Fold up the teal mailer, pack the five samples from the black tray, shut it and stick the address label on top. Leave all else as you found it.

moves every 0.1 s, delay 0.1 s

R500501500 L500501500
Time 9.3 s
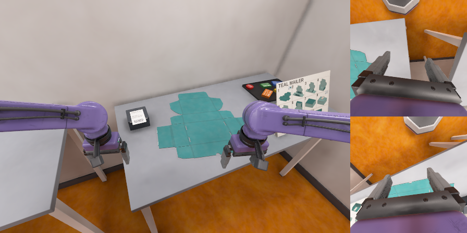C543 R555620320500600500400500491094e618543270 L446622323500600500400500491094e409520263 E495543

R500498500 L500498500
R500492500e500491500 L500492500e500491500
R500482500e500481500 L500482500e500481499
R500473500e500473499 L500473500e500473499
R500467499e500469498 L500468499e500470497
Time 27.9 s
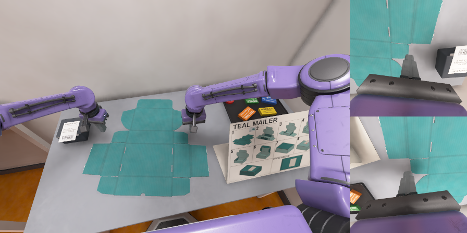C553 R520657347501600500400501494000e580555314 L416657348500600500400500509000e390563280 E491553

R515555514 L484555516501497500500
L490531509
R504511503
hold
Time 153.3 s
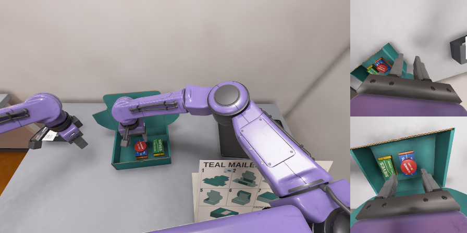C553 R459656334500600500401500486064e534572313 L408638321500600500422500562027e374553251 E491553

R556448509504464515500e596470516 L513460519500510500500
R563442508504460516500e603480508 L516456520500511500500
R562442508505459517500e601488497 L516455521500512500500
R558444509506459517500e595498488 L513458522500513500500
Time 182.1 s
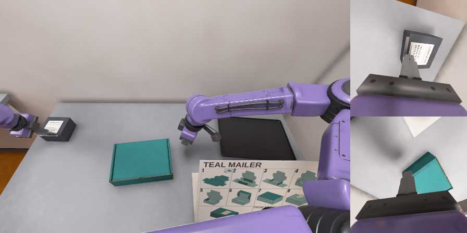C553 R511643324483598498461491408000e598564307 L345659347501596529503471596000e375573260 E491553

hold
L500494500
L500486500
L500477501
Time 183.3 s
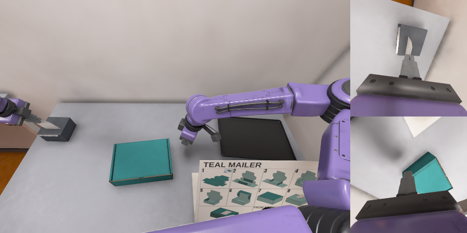C553 R511643324483598498461491408000e598564307 L350639350501596529502471596000e374564256 E491553

L562490480501499500500e489495466
L569496476501499500500
L573497475
L574498474502499499500
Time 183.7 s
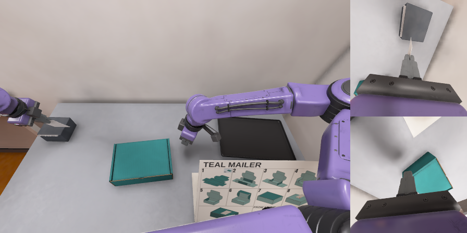C553 R511644324483598498461491408000e598564307 L367634345500595531501469595000e370561246 E491553

L575498474
L575499473502499499500
L574499473
L573500475502499500500
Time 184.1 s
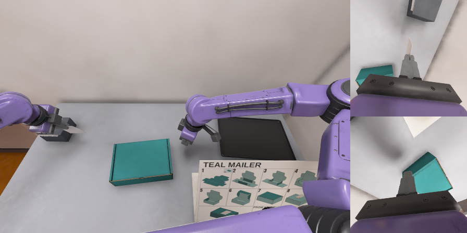C553 R511644324483598498461491408000e598564307 L391633336500594533500467594000e369561240 E491553

L572500477502499500500e504491511
L571501480503498500500
L570502483503498500500
L569503486504497499500
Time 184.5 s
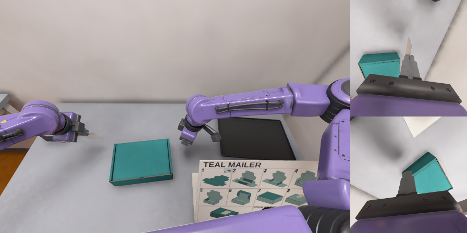C553 R511644324483598498461491408000e598564308 L414633329498593536499464593000e370558243 E491553

L568504489505497499500
L566505491506497499500e527479546
L566505492506497500500e533481550
L565506492506497500500e539484552
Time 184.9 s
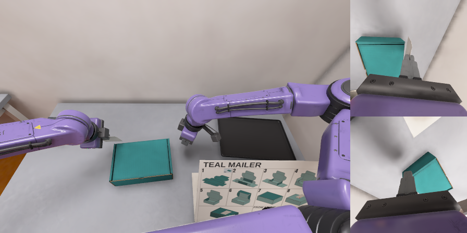C553 R511644324483598498461491408000e598564307 L436633325497591540495460591000e377550256 E491553

L565505492506497500500e547484553
L565505492507496499500e554487552
L563505493506496499500e555489547
L546504494
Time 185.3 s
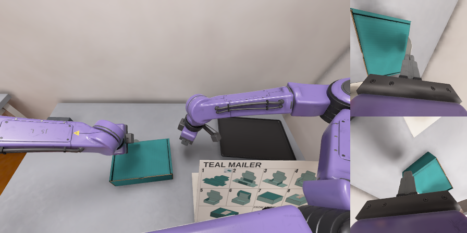C553 R511643324483598498461491408000e598564307 L456635323495588546493453588000e391544273 E491553

L526503497502499499500
hold
hold
hold
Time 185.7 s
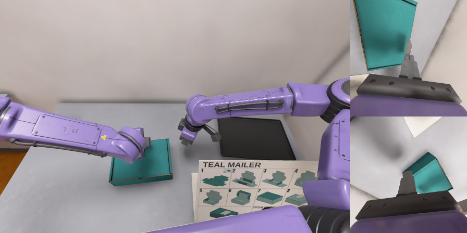C553 R511643324483598498461491408000e598564307 L468635321494587549490450586000e401543281 E491553

hold
L500507500
L500512499
L499517496
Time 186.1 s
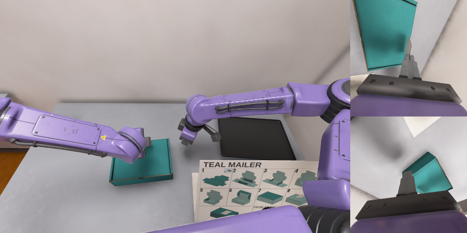C553 R511643324483598498461491408000e598564307 L468636321495587549490450586000e401543281 E491553

L499517494
L500516490
L502514487
L502513485
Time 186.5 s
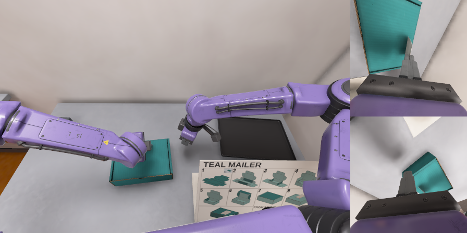C553 R511643324483598498461491408000e598564307 L468641320495587549490450586000e403545283 E491553

L502514485
L501515486e504509506
L501516487e504510507
L501516488e504511507
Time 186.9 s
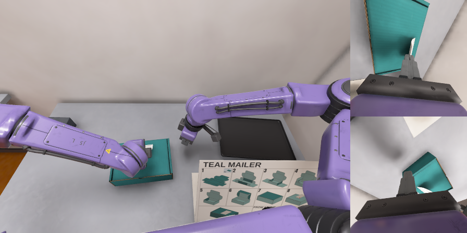C553 R511643324483598498461491408000e598564307 L468645315495587549490450586000e404547285 E491553

L501517489e506511507
L502518490e506512507
L501519491e506513507
L501518493e507513507
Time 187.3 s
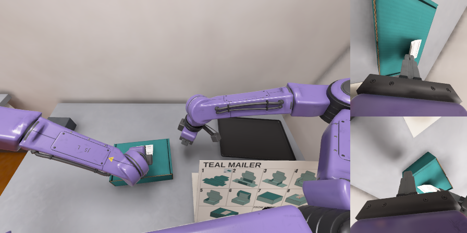C553 R511644324483598498461491408000e598564307 L469650312495587549490450586000e406551287 E491553

L500517494e505512506
L500516496e504511505
L501515496
L500511498
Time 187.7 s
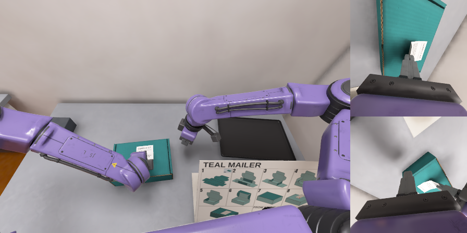C553 R511644324483598498461491408000e598564307 L469655309495587549490450586000e407555290 E491553

hold
hold
hold
hold
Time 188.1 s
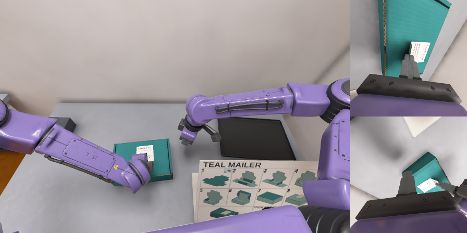C553 R511644324483598498461491408000e598564307 L469658309495587549490450586000e408557290 E491553

L500501500500500500516
hold
hold
hold
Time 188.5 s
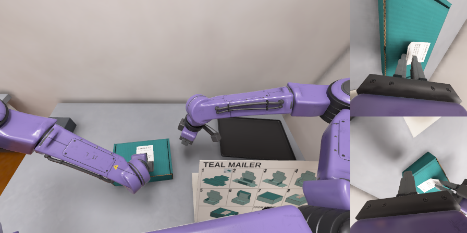C553 R511644324483598498461491408000e598564307 L469658309495587549490450586016e408557290 E491553

L501498497
L501494492
L502489487
L502487484
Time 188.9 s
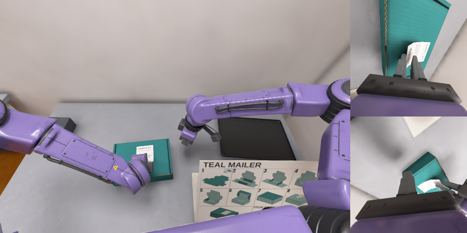C553 R511644324483598498461491408000e598564307 L469657308495587549490450586016e408557290 E491553

L501487488495500500500
L499488497486500499500e485486487
L498491515479500498500e480489485
L496497535476500497500e481497488
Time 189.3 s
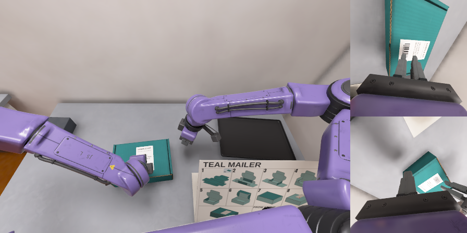C553 R511644324483598498461491408000e598564308 L469652305495590543490457590016e407553289 E491553

L495506550475500497500e490509497
L494515558472500496500e499522506
L496518550474500496500
L498513532482500496500
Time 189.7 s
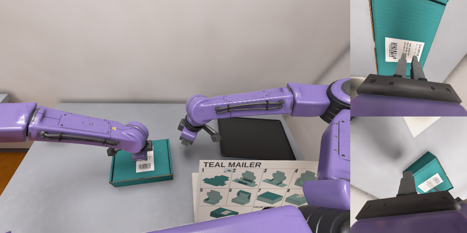C553 R511644324483598498461491408000e598564308 L467654320497599515489485598016e403554287 E491553

hold
hold
hold
hold
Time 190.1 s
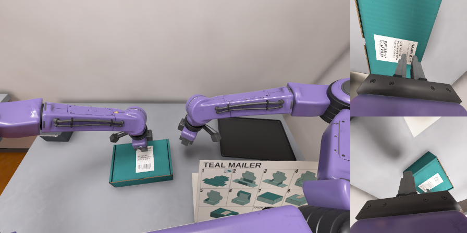C553 R511644324483598498461491408000e598564307 L467656325500600503488497599016e404559289 E491553

L500510500500500500484
L500519501
L500524500
L500522499
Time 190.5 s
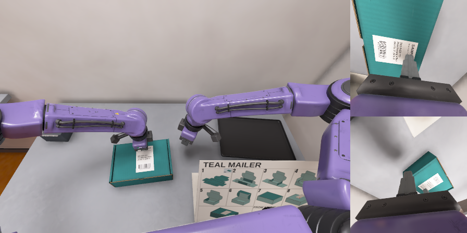C553 R511644324483598498461491408000e598564307 L467659325500600503488497599000e404560289 E491553

L500515500
L500507499
L501498495
L501492490e495494496
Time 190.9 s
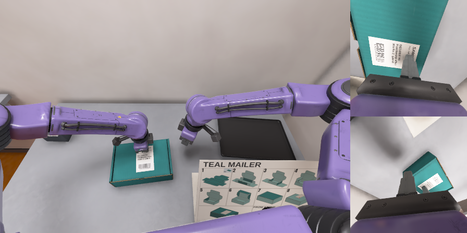C553 R511644324483598498461491408000e598564308 L467663326500600504488496599000e406562291 E491553

L502491481e494492495
L503495474e493494495
L502505476
L502513484
